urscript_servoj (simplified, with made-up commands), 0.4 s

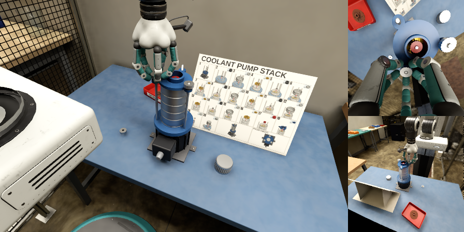R joints 7 8 134 0 38 168, 425 -41 310, 0 0 -100, -100 -9 0, 30, tips 0 -23 146, 22 -7 146, 13 19 146, -13 19 147, -21 -6 146. Torso joints 804. Base. Camera 34 -304 584, 66 33 -68, 48 -88 3
servoj([0.1165, 0.1392, 2.3369, 0.0025, 0.6693, 2.9334])
rq_move(207)
set_thumb([0.000, -0.023, 0.146])
set_index([0.022, -0.007, 0.146])
set_middle([0.013, 0.019, 0.146])
set_ring([-0.013, 0.019, 0.147])
set_little([-0.021, -0.006, 0.146])
set_torso([0.804])
set_base([0.000, 0.000, 0.0000])

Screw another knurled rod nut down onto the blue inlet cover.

servoj([0.1136, 0.1302, 2.3360, -0.0033, 0.6796, 2.5439])
rq_move(203)
set_thumb([0.000, -0.024, 0.146])
set_index([0.023, -0.007, 0.146])
set_middle([0.014, 0.019, 0.147])
set_ring([-0.014, 0.019, 0.147])
set_little([-0.022, -0.007, 0.146])
